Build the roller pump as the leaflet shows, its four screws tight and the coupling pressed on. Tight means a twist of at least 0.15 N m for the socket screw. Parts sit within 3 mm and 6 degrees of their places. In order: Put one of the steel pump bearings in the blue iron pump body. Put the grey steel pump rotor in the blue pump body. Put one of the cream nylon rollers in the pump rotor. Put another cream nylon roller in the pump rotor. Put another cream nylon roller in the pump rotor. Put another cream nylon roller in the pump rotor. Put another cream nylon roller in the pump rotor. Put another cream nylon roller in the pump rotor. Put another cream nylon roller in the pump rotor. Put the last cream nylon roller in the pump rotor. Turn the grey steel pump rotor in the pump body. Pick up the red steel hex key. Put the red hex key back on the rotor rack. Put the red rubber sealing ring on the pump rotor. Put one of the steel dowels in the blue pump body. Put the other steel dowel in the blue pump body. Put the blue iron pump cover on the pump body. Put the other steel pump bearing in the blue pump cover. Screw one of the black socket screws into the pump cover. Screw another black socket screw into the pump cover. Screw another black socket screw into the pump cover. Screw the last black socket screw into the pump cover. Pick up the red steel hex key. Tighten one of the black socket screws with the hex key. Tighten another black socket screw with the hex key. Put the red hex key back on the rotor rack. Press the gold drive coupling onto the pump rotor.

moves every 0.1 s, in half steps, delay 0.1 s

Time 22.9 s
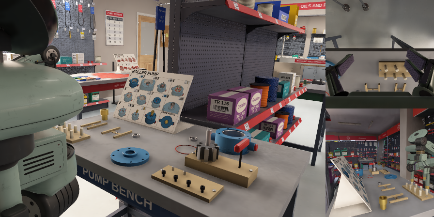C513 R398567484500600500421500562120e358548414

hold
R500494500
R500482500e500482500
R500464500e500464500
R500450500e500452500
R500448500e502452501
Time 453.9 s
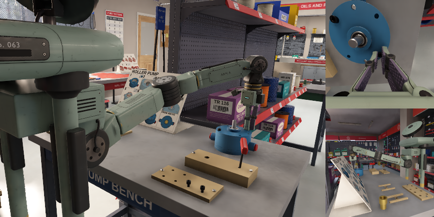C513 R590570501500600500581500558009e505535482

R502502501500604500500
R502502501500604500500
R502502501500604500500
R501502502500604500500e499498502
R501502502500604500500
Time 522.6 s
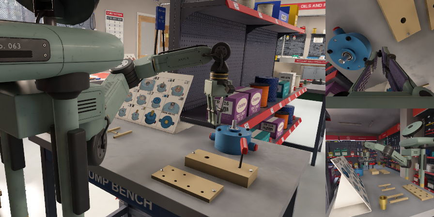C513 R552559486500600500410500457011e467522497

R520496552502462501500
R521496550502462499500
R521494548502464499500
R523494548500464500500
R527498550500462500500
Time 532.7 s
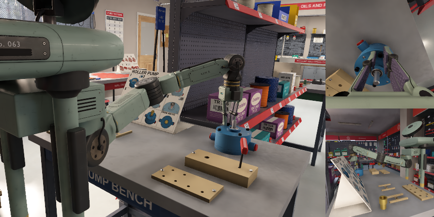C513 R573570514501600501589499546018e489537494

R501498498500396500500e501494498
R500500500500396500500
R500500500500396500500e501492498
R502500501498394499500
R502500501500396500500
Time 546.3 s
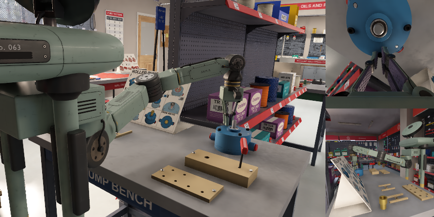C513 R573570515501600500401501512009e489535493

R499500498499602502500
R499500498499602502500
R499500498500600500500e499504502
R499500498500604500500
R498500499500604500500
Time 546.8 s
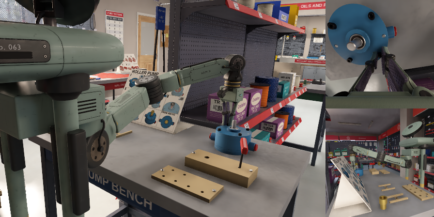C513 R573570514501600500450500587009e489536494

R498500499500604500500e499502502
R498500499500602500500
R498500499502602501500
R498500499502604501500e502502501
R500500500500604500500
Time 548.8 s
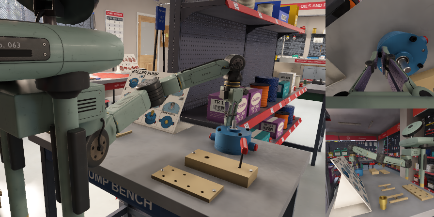C513 R573570514500600500540500408009e490539494

hold
hold
R498498501
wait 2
R498496499500500500514
hold
R498498499500500500503
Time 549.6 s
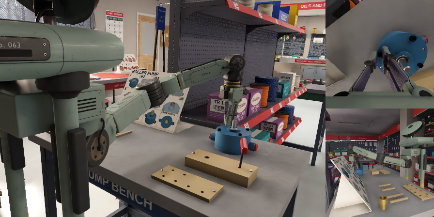C513 R573570514500600500540500408020e490539494

hold
hold
hold
R500500500500500500503
hold
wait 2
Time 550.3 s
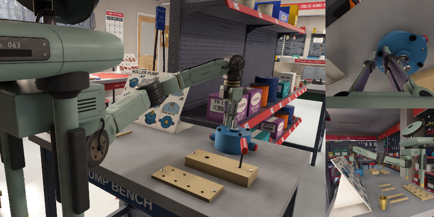C513 R573570514500600500540500408016e490539494

hold
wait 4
R500502500
hold
hold
hold
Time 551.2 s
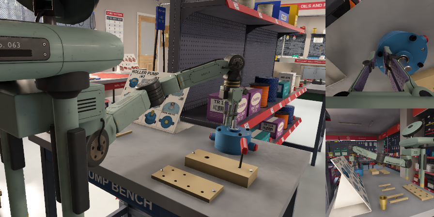C513 R573570514500600500540500408018e490539494

R500500500500486500500
R502502501500468500500e498494499
R502502501500448500500
R500500500500430500500
R500500500500414500500e498498499
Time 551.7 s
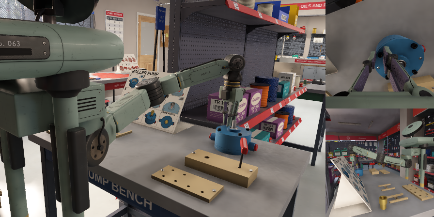C513 R573570514500600500570500428018e490539494

R500500500500402500500
R498500499500398500500
R499500498500398500500e496496499
R500500500500400500500
R502498501500398500500
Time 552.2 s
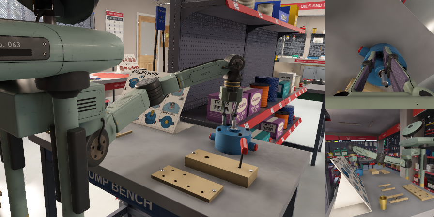C513 R573570514500600500599500512018e489538494

R502500499500396500500e498494499
R501500498500396500500
R500498500501400498500
R500500500500400500500e499496498
R500502500500396500500
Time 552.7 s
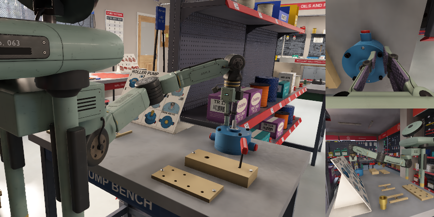C513 R573570515500600500548500588018e489537494

R501500498500398500500
R500500500498398499500e499494498
R500500500498398499500
R500498500500396500500
R502498499500398500500e499494498
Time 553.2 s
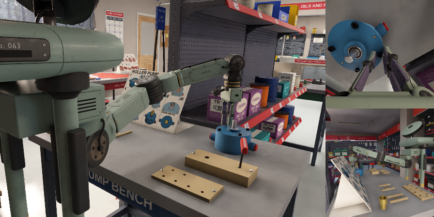C513 R573570515500600500457500590018e489536494

R502500501500400500500
R502500501500400500500
R502502501500396500500e499494498
R500502500500396500500
R499500502500396500500
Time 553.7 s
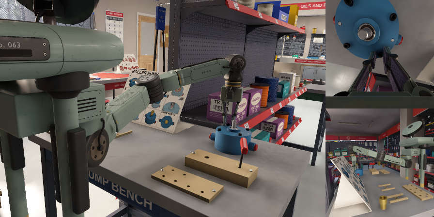C513 R573570514500600500402500519018e489535493

R499500502501396498500e496492499
R499500502500398500500
R498498501500400500500
R500500500500398500500e496492499
R499500502501398498500
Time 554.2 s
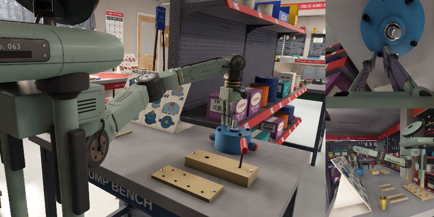C513 R573570514500600500428500431018e489533493

R499498502500408500500
R500500500498420499500e499494496
R501502498500438500500
R498500499500458500500
R500498500500478500500
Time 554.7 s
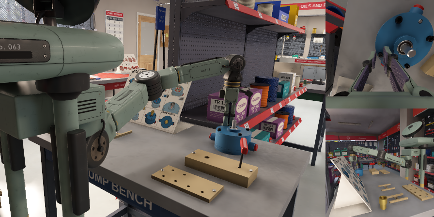C513 R573570514500600500485500401018e488532492

hold
hold
hold
R500502500500500500482
hold
R500500500
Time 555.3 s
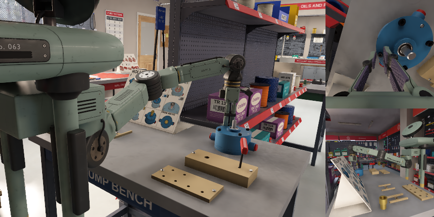C513 R573570514500600500488500401013e488532492

hold
hold
hold
hold
hold
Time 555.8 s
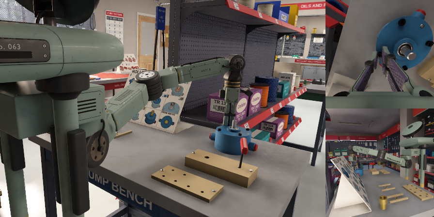C513 R573570514500600500488500401010e488532492

R500500500500514500500
R500500500500532500500
R500500500500552500500
R500500500500570500500e497500503
R500500500500586500500
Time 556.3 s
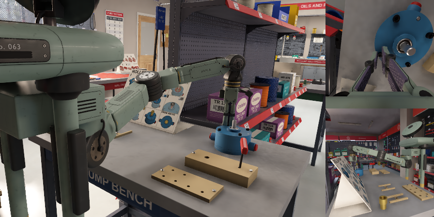C513 R573570514500600500460500408010e489532493

R500500500500596500500
R500500500500602500500
R500500500500602500500e498504499
R500500500500602500500
R500500500500602500500
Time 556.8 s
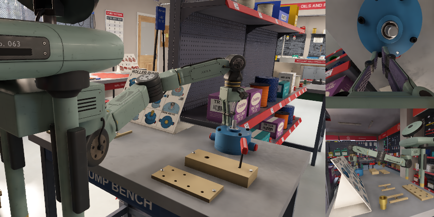C513 R573570515500600500403500474010e489534493

R500500500500602500500e498504501
R500500500500604500500
R498500499500602500500
R498500499500602500500e498504501
R499500502500602500500
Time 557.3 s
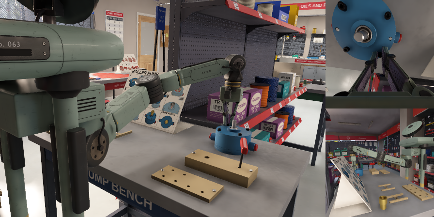C513 R573570515500600500423500563010e489536494

R499500502500602500500
R499498502500602500500e498502501
R499498502500604500500
R499498502501602498500
R499498502501600498500e498502499
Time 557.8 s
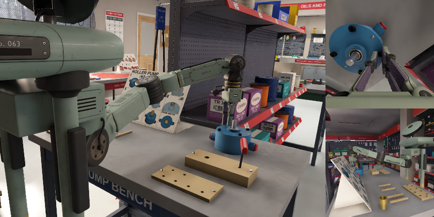C513 R573570514500600500506500600010e489537494

R499498502500602500500
R499498502502604501500
R499498502502602501500e498500501
R499498502500602500500
R499498502500604500500
